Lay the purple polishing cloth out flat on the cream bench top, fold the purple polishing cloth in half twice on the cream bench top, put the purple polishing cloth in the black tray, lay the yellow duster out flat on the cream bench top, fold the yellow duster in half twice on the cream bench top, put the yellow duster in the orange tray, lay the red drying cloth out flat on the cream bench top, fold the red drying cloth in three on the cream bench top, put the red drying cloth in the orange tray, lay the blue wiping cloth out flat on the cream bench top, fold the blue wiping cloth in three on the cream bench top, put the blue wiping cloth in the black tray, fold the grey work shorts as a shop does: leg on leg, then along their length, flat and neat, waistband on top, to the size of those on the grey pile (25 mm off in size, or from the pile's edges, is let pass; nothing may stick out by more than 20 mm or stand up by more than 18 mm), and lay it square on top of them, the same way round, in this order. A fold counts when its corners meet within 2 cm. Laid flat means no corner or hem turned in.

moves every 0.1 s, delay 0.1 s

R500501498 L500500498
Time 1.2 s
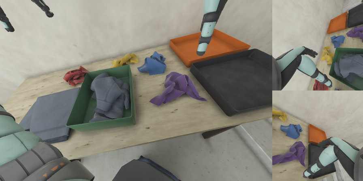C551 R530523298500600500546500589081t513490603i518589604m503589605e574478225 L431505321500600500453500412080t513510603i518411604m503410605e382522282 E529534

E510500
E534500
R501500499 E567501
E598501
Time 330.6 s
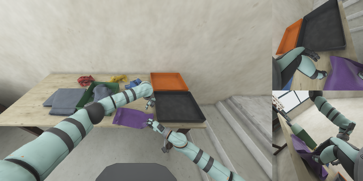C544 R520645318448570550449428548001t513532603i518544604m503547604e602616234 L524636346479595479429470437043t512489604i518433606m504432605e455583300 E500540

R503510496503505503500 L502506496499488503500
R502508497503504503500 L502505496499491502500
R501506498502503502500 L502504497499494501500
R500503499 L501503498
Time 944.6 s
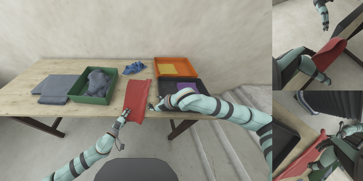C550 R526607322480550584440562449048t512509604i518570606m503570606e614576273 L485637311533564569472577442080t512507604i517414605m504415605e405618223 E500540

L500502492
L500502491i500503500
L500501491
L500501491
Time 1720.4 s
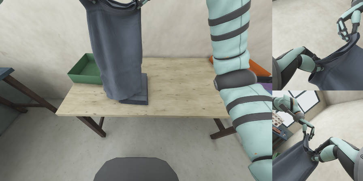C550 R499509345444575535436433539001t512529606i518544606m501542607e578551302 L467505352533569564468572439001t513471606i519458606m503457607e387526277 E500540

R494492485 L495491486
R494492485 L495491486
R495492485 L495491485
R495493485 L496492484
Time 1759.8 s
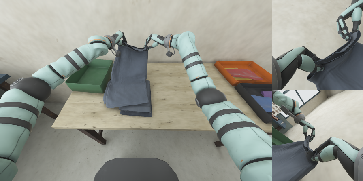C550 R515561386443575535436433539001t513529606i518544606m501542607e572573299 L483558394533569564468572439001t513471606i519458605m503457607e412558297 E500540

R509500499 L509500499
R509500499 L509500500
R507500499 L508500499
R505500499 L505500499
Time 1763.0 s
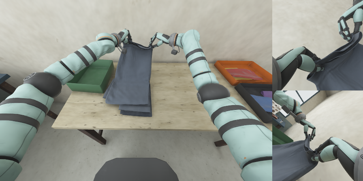C550 R522562392444575535436434539001t513529606i518544606m501542607e571568300 L490558400534569564468572439001t513471606i519458605m503457607e422556301 E500540

L499500501
R500499499
hold
hold
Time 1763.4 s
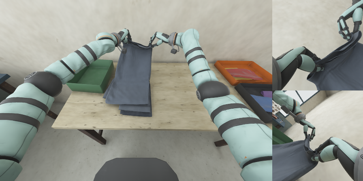C550 R522561393444575535436434539001t513529606i518544606m501542607e570565301 L489558401533569564468572439001t513471606i519458605m503457607e423555301 E500540

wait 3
B501500500
B505500500
B510500500
B511500500
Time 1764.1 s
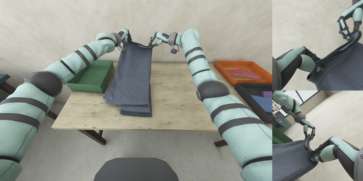C550 R522561393444575536436433539001t513529606i518544606m501542607e570565302 L489557401533569565468572439001t513471606i519458605m503457607e423555301 E500540

hold
hold
hold
R500498495
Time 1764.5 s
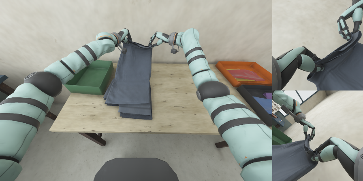C550 R522561393444575535436434539001t513529606i518544606m501542607e570565300 L489558401533569564468572439001t513471606i519458605m503457607e422555300 E500540

hold
hold
hold
hold
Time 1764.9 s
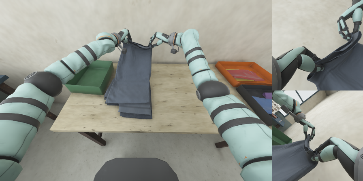C550 R522562393444575535436434539001t513529606i518544606m501542607e570565301 L489558401533569564468572439001t513471606i519458605m503457607e423555301 E500540

hold
hold
hold
R499502496 L500504494
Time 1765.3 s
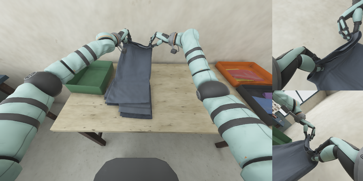C550 R522561393444575535436434539001t513529606i518544606m501542607e570565301 L489558401533569564468572439001t513471606i519458605m503457607e423555301 E500540

R498504492 L499506488
R498505490 L497507487
R498505490 L497507488
R499506491 L497508488
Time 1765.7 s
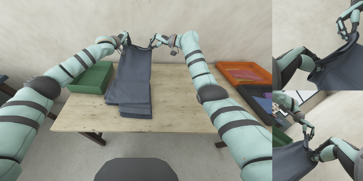C550 R521563390444575536436434539001t513529606i518544606m501542607e571569300 L489560397533569564468572439001t513471606i519458605m503457607e420559300 E500540

R499505492 L497508489
R499503494 L499504493
hold
L500500498
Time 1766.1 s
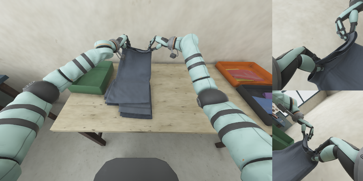C550 R521565388444575536436434539001t513529606i518544606m501542607e573573298 L488562394533569565468572439001t513471606i519458605m503457607e417563298 E500540

hold
R500500499500499500500
B496500500
B484500500
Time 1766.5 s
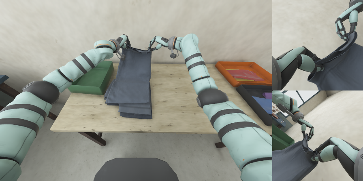C550 R521565388443575535436434539001t513529606i518544606m501542607e573573298 L488563394533569564468572439001t513471606i519458605m503457607e416563298 E500540

B469500500
B457500501
B448500501
B445500501
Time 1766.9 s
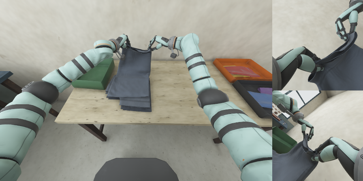C550 R521564387443575535436434538001t513529606i518544606m501542607e573573301 L488562393533569565468572439001t512471606i519458605m503457607e416563300 E500540

R500502500 B447500501
L500504503499500500500 B455500500
B466500500
B480500500
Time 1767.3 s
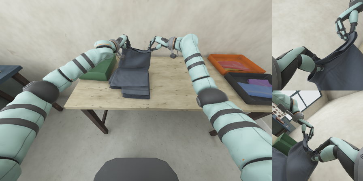C550 R521564389443575535436433538001t513529606i518544606m501542607e573573302 L488562395533569564468572439001t512471606i519458605m503457607e417563301 E500540

hold
hold
hold
hold
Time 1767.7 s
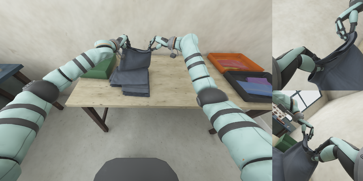C550 R521565389444575535436434539001t513529606i518544606m501542607e572572298 L488563394533570564468572438001t512471606i519458605m503457607e417562298 E500540

hold
hold
hold
hold
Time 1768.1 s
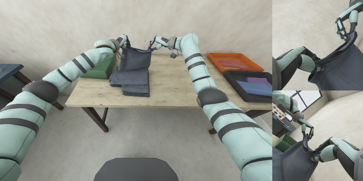C550 R521565388444575535436434539001t513529606i518544606m501542607e573573299 L488563394533569564468572439001t512471606i519458605m503457607e416563298 E500540

hold
hold
hold
R500502496 L500503496
